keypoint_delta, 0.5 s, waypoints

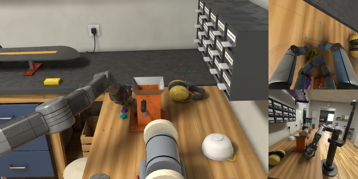R -66 690 1275, 35 73 59, 84 3 -54, 29, tips 0 -19 147, 30 0 146, 0 26 148, 20 0 104. Camera 710, -2 44 90, 100 5 0

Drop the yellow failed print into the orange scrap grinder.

R500500500520501487480499513t500506499i500500500m501482495r500500500
